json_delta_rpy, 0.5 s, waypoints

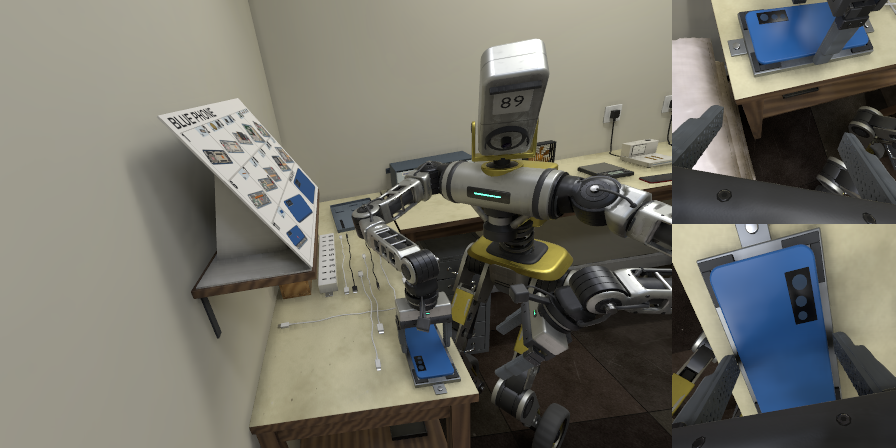R 460 45 27, 0 0 -100, 80 -61 0, 88. L 403 194 68, 27 -55 -79, -90 -44 0, 108. Base. Camera 903 416 612, -52 -75 -41, -76 62 -17

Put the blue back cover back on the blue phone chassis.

{"right": {"position": {"x": 0.0, "y": -0.1, "z": 3.4}, "grip": 0.87}, "left": {"position": {"x": 0.0, "y": 0.0, "z": -0.1}}}
